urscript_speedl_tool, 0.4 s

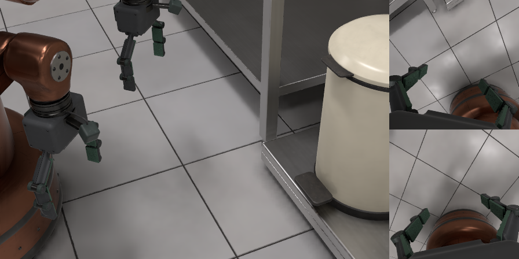R -252 714 719, 0 100 0, -39 0 -92, 138. L -147 716 1085, 0 100 0, -39 0 -92, 138. Camera 1026, -3 63 77, 100 5 0

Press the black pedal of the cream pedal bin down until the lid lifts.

speedl(in_tool([-0.003, 0.001, 0.028, 0.00, 0.00, 0.00]), a=5) # right
rq_move(0) # right
speedl(in_tool([-0.004, 0.000, 0.028, 0.00, 0.00, 0.00]), a=5) # left
rq_move(0) # left
